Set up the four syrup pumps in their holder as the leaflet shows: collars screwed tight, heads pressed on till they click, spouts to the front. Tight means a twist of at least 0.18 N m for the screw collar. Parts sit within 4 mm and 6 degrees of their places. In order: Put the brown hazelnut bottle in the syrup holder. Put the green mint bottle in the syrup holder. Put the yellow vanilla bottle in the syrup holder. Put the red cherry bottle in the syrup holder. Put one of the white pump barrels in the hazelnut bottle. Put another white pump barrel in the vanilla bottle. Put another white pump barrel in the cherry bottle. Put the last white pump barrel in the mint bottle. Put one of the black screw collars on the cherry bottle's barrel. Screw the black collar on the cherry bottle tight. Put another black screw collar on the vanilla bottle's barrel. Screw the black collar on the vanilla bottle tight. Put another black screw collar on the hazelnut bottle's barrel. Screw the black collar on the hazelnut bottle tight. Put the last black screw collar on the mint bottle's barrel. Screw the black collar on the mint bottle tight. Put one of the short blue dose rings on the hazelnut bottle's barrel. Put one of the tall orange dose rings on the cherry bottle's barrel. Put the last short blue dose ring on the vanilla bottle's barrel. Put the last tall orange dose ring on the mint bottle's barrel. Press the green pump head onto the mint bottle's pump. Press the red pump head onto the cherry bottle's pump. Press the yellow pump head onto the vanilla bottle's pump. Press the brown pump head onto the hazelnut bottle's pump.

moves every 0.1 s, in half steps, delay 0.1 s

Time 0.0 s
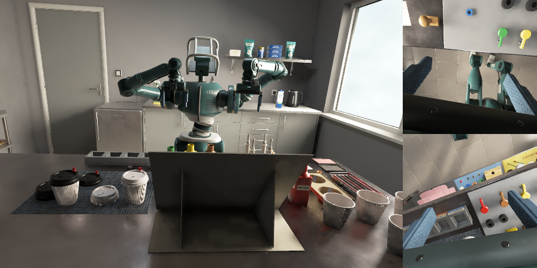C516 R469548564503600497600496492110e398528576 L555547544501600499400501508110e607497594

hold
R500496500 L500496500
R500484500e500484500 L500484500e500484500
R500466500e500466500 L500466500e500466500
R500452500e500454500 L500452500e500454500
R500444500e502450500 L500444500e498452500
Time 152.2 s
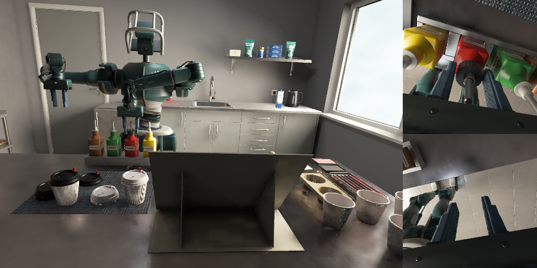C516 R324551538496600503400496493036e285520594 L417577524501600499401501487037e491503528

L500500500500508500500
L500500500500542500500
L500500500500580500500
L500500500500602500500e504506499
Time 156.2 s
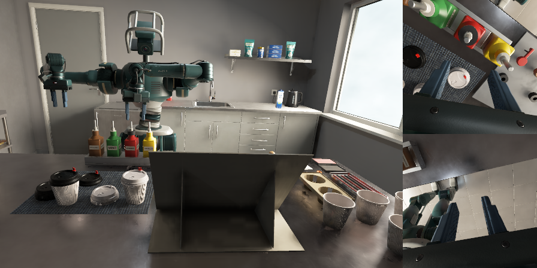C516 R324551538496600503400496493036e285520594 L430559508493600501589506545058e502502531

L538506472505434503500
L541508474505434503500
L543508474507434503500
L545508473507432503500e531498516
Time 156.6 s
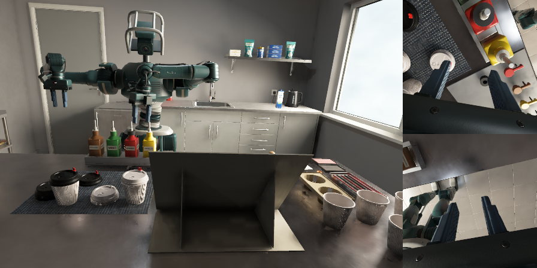C516 R323551538496600503400496493036e285520594 L439560505490599501558505581058e509502534

L543510476507432503500
L543510478507434503500
L547512479507434503500
L550512481506434501500
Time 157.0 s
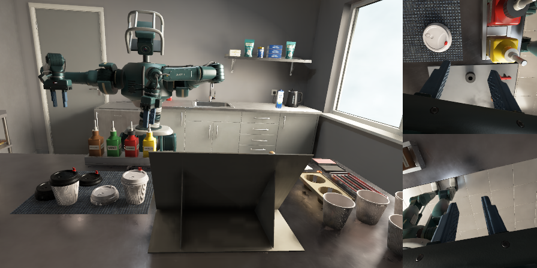C516 R323551538496600503400496493036e285520594 L449562502487599500513501599058e515503538

L550512483506434501500e527498518
L550512483508434501500
L550512485508434501500
L553514486508434501500
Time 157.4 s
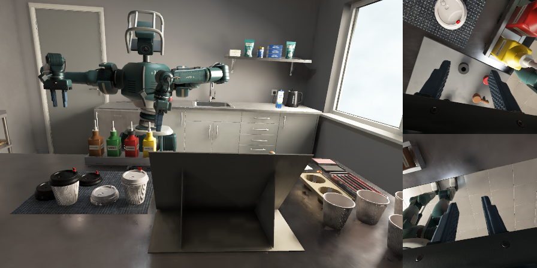C516 R323551538496600503400496493036e285520594 L458565500486599499466496594058e522504542

L553514488506434501500
L555514492506434499500e528498524
L556516494508434499500
L557514492508434501500
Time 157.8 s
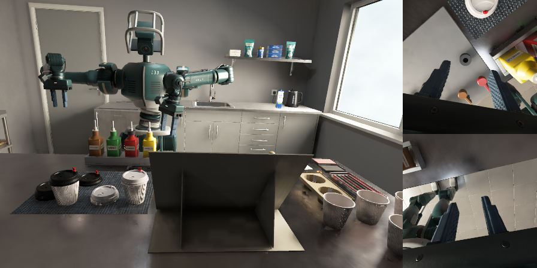C516 R324551538496600503400496493036e285520594 L467568499487599498431492572058e527505546

L560516493508434501500
L560516497508434499500
L559516502508434499500e524500527
L559514503508434499500
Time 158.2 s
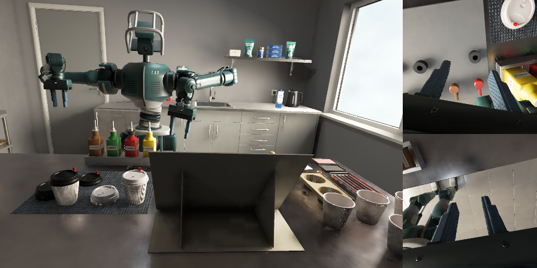C516 R324551538496600503400496493036e285520594 L478571499488599498404489525058e533506551

L561514503506434497500
L563516505506432497500
L564516509506432497500
L564514511508434499500e520502527
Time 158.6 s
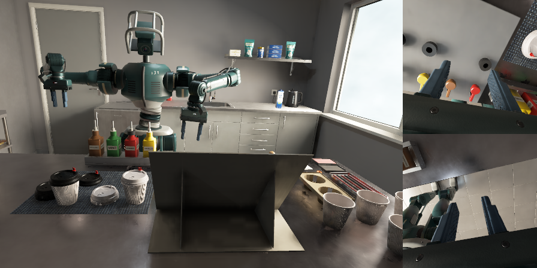C516 R324551538496600503400496493036e285520594 L489574499491599497403490477058e538507557

L564514511508434497500
L565514513506434497500
L565514517506434497500
L565514519506434497500
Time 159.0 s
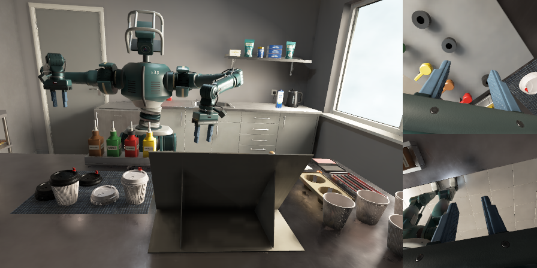C516 R323551538496600503400496493036e285520594 L501577500493600498425494434058e543508564

L566512521505434495500
L566512523505434493500e517504534
L566510525503434493500e515498534
L562516523503436495500e515504534
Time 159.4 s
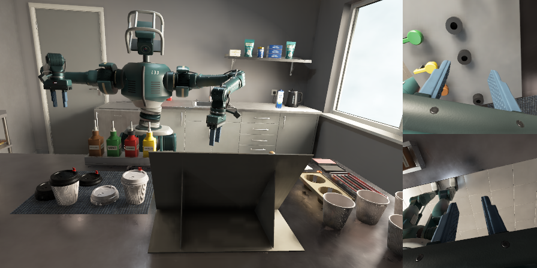C516 R324551538496600503400496493036e285520594 L514579503498600499464498407058e547510571

L556524524503442495500
L546540522503454495500
L532558513501470496500
L517564508500482498500
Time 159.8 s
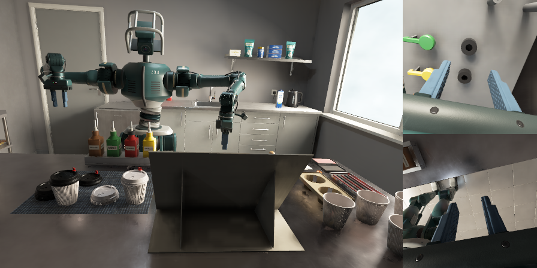C516 R324551538496600503400496493036e285520594 L525586506500600501501501400058e549512577

L507558503
L500538500
L500518500
hold
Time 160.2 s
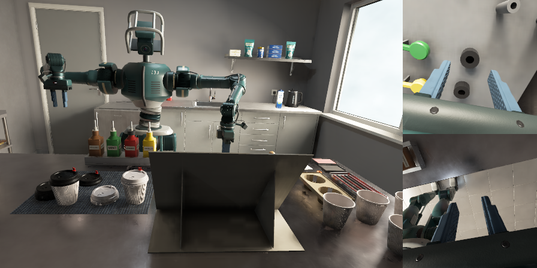C516 R324551538496600503400496493036e285520594 L527596506501600501506501400058e549515576

L500500500
hold
L498504500
L498516500
L498532500
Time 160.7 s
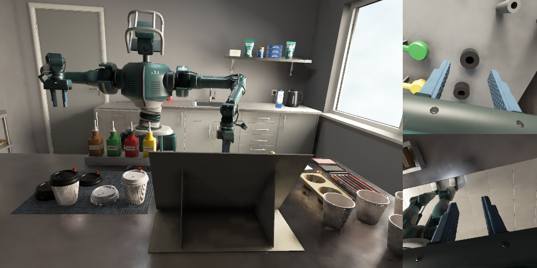C516 R323551538496600503400496493036e285520594 L527596506501600501506501400058e549515576

L500546498
L498552500e491508481
L500550500
L500538498
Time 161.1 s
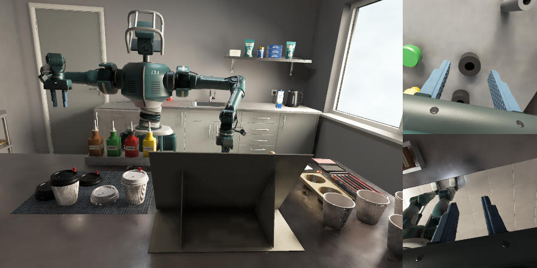C516 R324551538496600503400496493036e285520594 L526605506501600501506501400058e548517573

L500526500
L500514500
hold
hold
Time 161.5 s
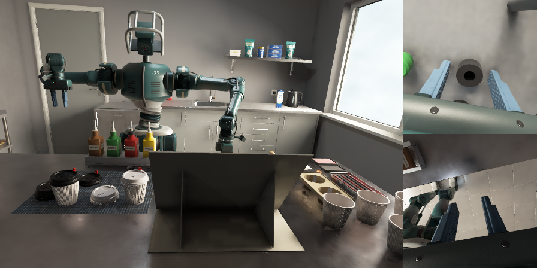C516 R324551538496600503400496493036e285520594 L526611506501600501506501400058e547519571

L500500500500500500460
L500500500500500500460
L500500500500500500460
L500500500500500500460
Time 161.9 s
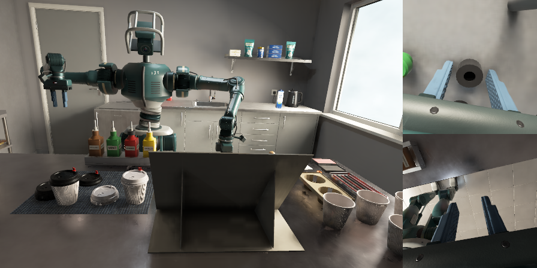C516 R324551538496600503400496493036e285520594 L526611506501600501506501400047e547519571

L500500500500500500462
hold
hold
L500492500
L500482500
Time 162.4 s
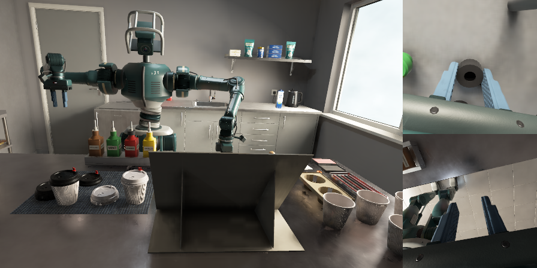C516 R324551538496600503400496493036e285520594 L526611506501600501506501400036e547519571

L500466500
L500456500
L500454500
L500464500
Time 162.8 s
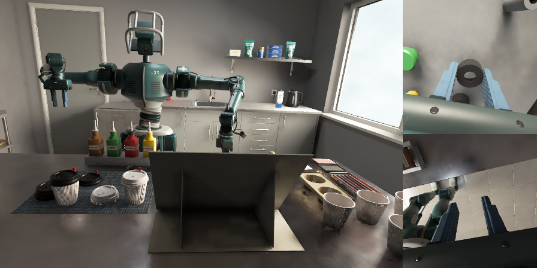C516 R324551538496600503400496493036e285520594 L526605506501600500506500400036e548517573

L500480500
L500492500
hold
hold
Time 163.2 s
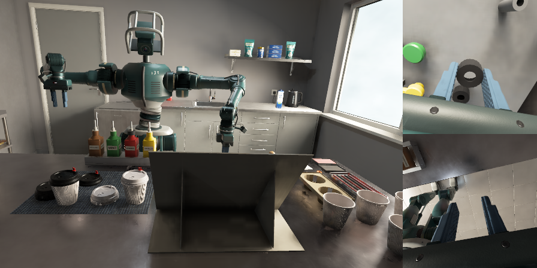C516 R323551538496600503400496493036e285520594 L526600506501600501506501400036e549516574

L490488501500502500500
L476470503500506500500
L460450506500508500500
L447436508500510500500e498474500
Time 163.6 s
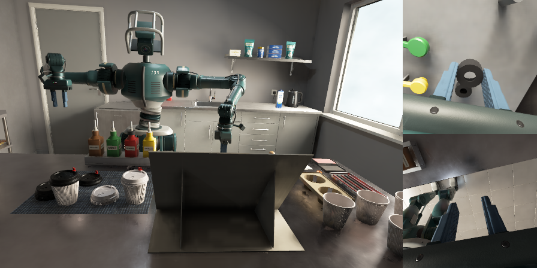C516 R324551538496600503400496493036e285520594 L523596506501600500504500400036e549515575

L437424509502512500500
L433418510502514500500
L431416510500514500500
L431416512500514502500
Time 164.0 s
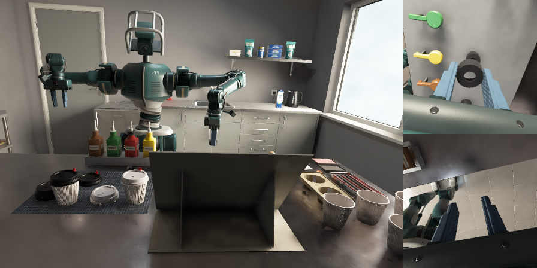C516 R323551538496600503400496493036e285520594 L510580509502600501495501400036e548510575

L431414512502514502500
L431414512502514500500
L431414510500514500500e480458477
L431416510500514500500
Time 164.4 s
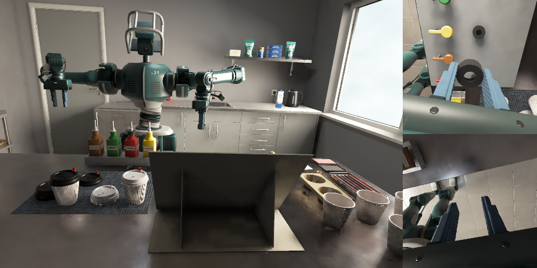C516 R324551538496600503400496493036e285520594 L496562512502600500485501401036e546504572

L427424511500514500500
L423440511500514502500
L417464512500514502500
L411488513502512500500e459468455
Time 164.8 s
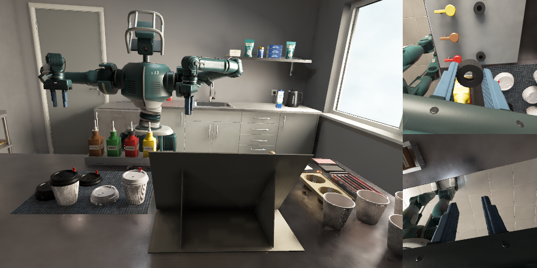C516 R323551538496600503400496493036e285520594 L480548514501600500475500403036e541496566

L403510516502512500500e452472448
L395524517500514502500e445480443
L393532518500514502500
L395532517500514502500
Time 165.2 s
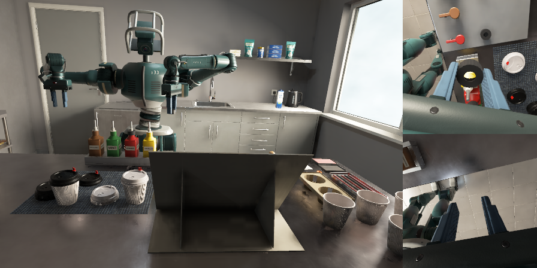C516 R323551538496600503400496493036e285520594 L462549517502600501467501406036e531490555

L401530516498514502500
L411526515498512500500
L429520512500508500500
L451514507500506502500
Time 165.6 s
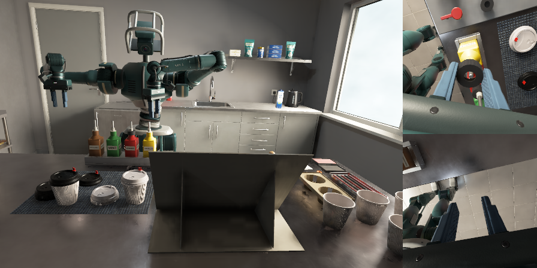C516 R323551538496600503400496493036e285520594 L442556521502600500458501409036e517489543

L474508504500504502500e478496491
hold
hold
hold
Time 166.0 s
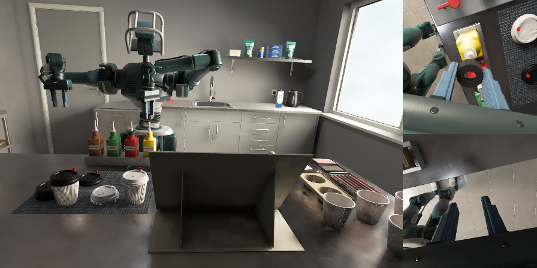C516 R324551538496600503400496493036e285520594 L435557523501600500455501410036e511489540

L502510498
L502522498
L502536500
L500544500
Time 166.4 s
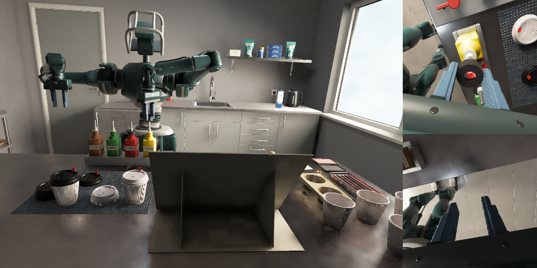C516 R323551538496600503400496493036e285520594 L435560522501600501455501410036e511490540

L500546500
L500542500
L500534500
L500528500
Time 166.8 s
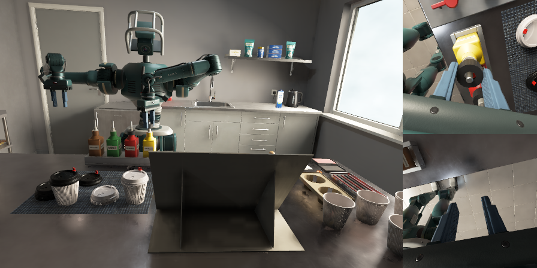C516 R323551538496600503400496493036e285520594 L435569522501600501455501410036e510494538

L500524498
L500520498
L500516500
L500510500
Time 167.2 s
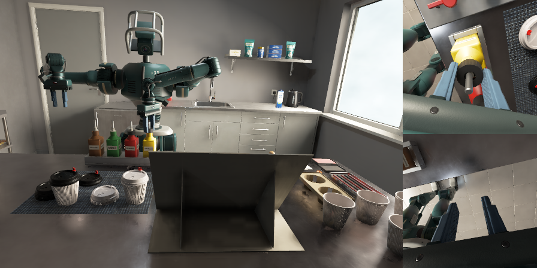C516 R324551538496600503400496493036e285520594 L435574522501600500455501411036e510497537

L500510500
hold
L500502500
hold
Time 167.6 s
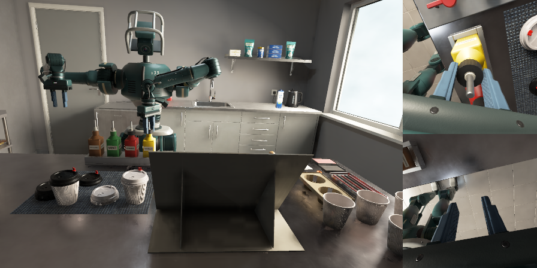C516 R323551538496600503400496493036e285520594 L435575522501600500455501410036e510498536

L500500500500508500500
L500500500500546500500e500500500
L500502500500588500500
L500500500500610500500
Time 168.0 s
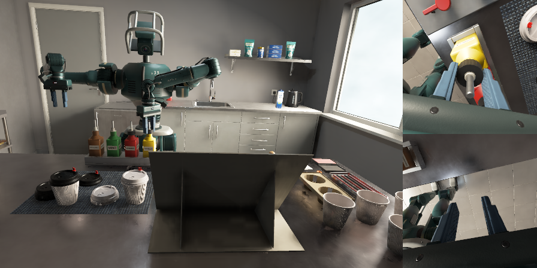C516 R324551538496600503400496493036e285520594 L436575523501600500437501422036e510498536

L500500500500614500500e502510498
L500500500500616500500
L500500500500616500500
L500500500500616500500e504510499
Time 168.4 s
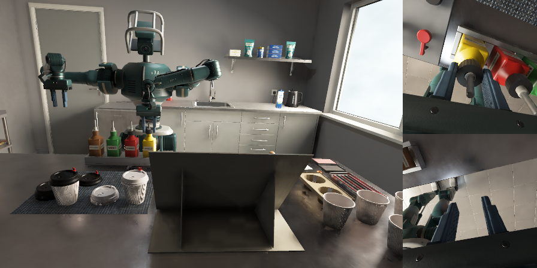C516 R323551538496600503400496493036e285520594 L438575526501600499400501493036e511500536

L500500498500616500500
L500500500500614500500
L500500500500616500500e504508499
L500500500500616500500
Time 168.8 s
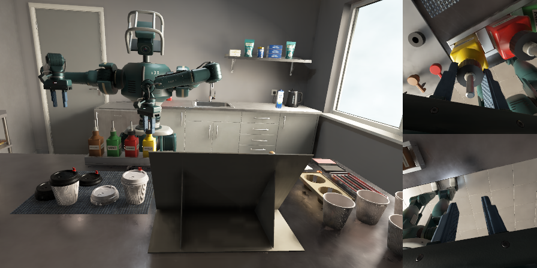C516 R323551538496600503400496493036e285520594 L441575525500600499427500568036e511503536

L500500500500616500500
L500500500500616500500e504508499
L500502500498616500500
L500500500498616500500
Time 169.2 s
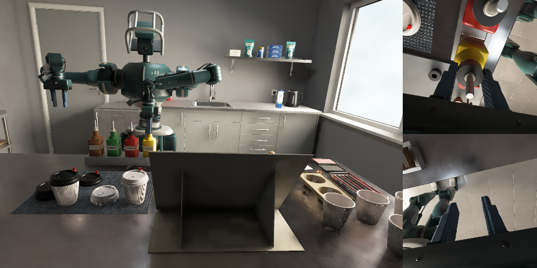C516 R324551538496600503400496493036e285520594 L444575523499600500501500600036e512505535

L500500498500616500500e502506500
L500502498500616500500
L500502500498616500500
L500500500498616500500e500502500
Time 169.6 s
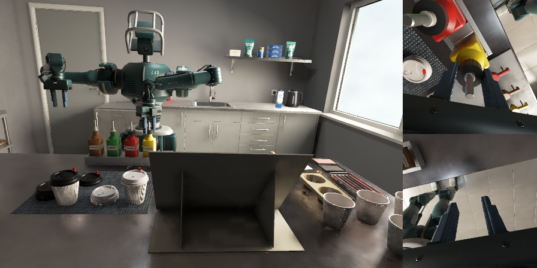C516 R323551538496600503400496493036e285520594 L443576519499600501574500567036e512506535

L500500498500614500500
L500500498500614500500
L500500500498616500500
L500500500498616500500e500504500
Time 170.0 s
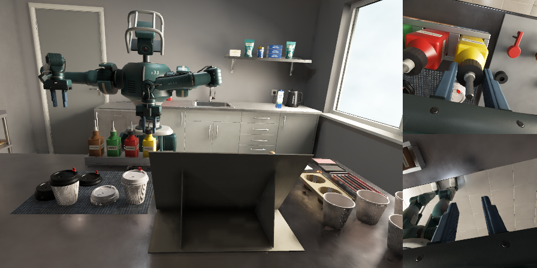C516 R323551538496600503400496493036e285520594 L441576517500600501600501491036e512508535

L500500500500616500500
L500500500500616500500
L500500500500608500500e500502500
L500500500500570500500
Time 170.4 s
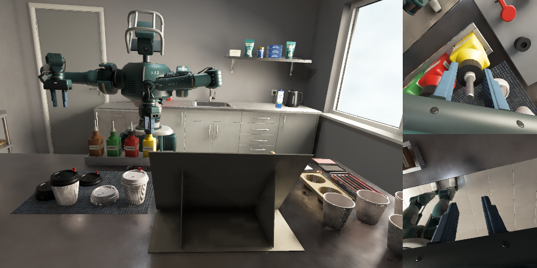C516 R323551538496600503400496493036e285520594 L437576518500600501561501421036e513509535

L500500500500528500500
hold
hold
L500500500500500500514
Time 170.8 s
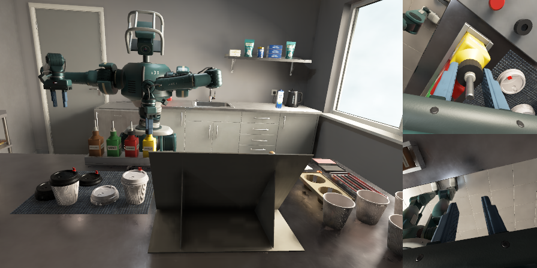C516 R323551538496600503400496493036e285520594 L436576519500600501543501409036e513509535

L500500500500500500511
hold
hold
L500500500500492500500
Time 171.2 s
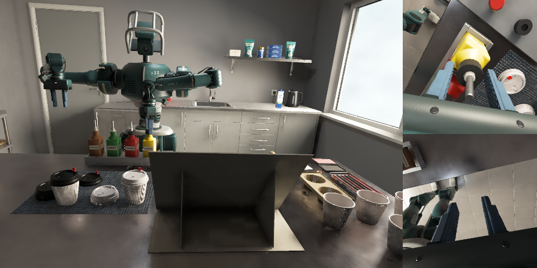C516 R324551538496600503400496493036e285520594 L436576519500600501542501409047e513509535

L500500500500456500500
L500500500500414500500
L500500500500392500500e498492500
L500500500500388500500
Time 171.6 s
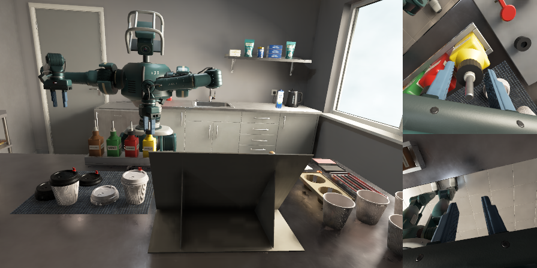C516 R324551538496600503400496493036e285520594 L438576517500600501575501434047e513509535

L500500500500388500500
L500500500500388500500e498492500
L500500500500386500500
L500500500500386500500
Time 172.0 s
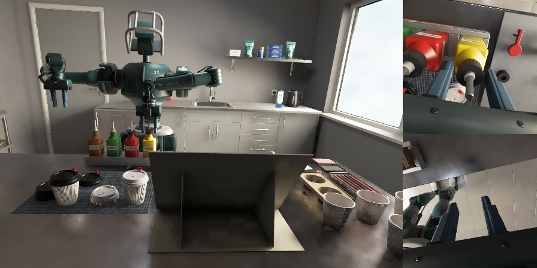C516 R324551538496600503400496493036e285520594 L441576517499600501600501508047e513508535

L500500500500386500500e498492500
L500500500500388500500
L500500500500388500500
L500500500502388500500e498492500
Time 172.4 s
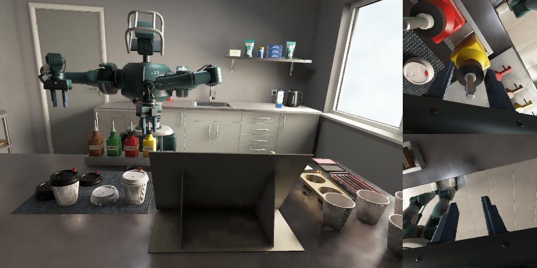C516 R323551538496600503400496493036e285520594 L444576520499600500563501578047e512506535

L500500500502386500500
L500500500500386500500
L500500500500388500500e496490501
L500500500500388500500
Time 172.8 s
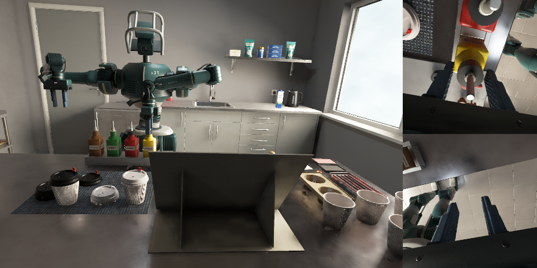C516 R323551538496600503400496493036e285520594 L444576523499600499487501599047e512505535

L500500500500388500500
L500500500500386500500e496490501
L500498500500386500500
L500498500500388500500
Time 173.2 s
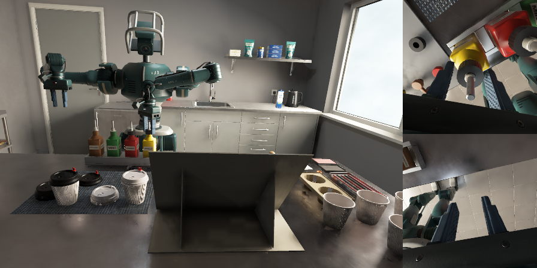C516 R324551538496600503400496493036e285520594 L441576525500600499419501559047e511503535

L500500500500388500500e496492501
L500500500500388500500
L500500500500386500500e498486502
L500500500500386500500
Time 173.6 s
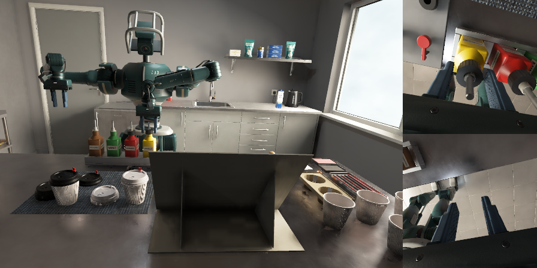C516 R323551538496600503400496493036e285520594 L438576525501600499402501483047e511501536

L500500500500388500500
L500500500500388500500e498488502
L500500500500388500500
L500500500500394500500
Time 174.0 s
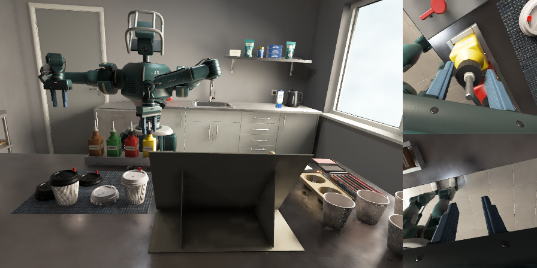C516 R324551538496600503400496493036e285520594 L436576523501600500436501423047e510499536

L500500500500432500500
L500500500500474500500
hold
L500500500500500500460
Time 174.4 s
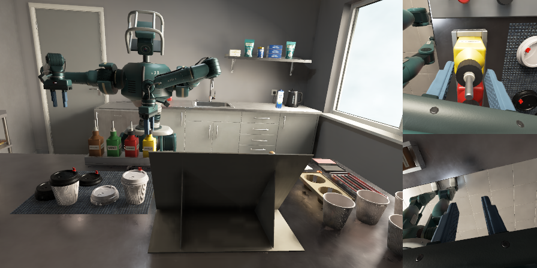C516 R324551538496600503400496493036e285520594 L435576521501600501482501402047e510497536

L500500500500500500460
L500500500500500500460
L500500500500500500463
L500500500500508500500e498494500
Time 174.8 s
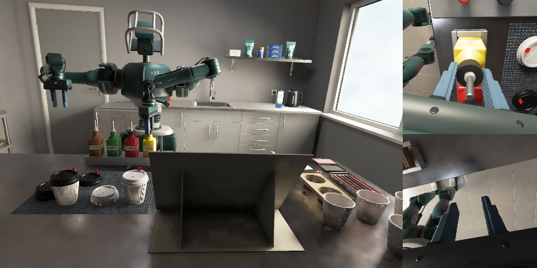C516 R324551538496600503400496493036e285520594 L435576521501600501482501402036e510498536

L500500500500546500500e500498500
L500500500500586500500
L500500500500608500500
L500500500500612500500e506510499
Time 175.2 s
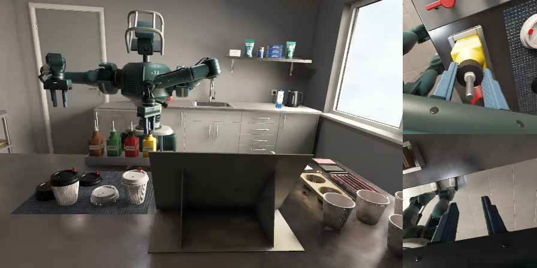C516 R323551538496600503400496493036e285520594 L435576523501600500445501417036e510498536

L500502500500614500500
L500502500500614500500
L500502500500614500500e504510499
L500502500500614500500
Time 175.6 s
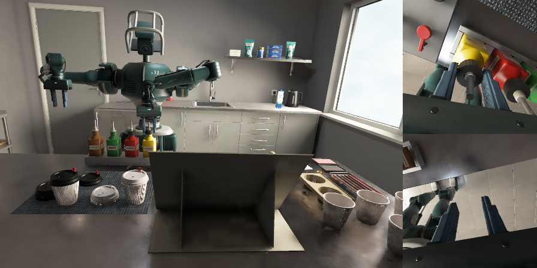C516 R323551538496600503400496493036e285520594 L437576525501600499404501473036e511501536

L500502500500612500500
L500500500500612500500e500510498
L500502500500614500500
L500502500500614500500
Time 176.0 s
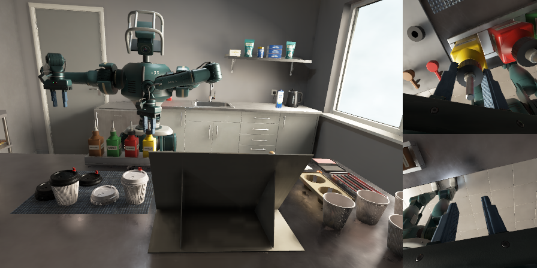C516 R323551538496600503400496493036e285520594 L441576526500600499414501551036e511503536

L500502498500614500500e498506498
L500502498500614500500
L500502498500614500500
L500502500498612500500e502506500
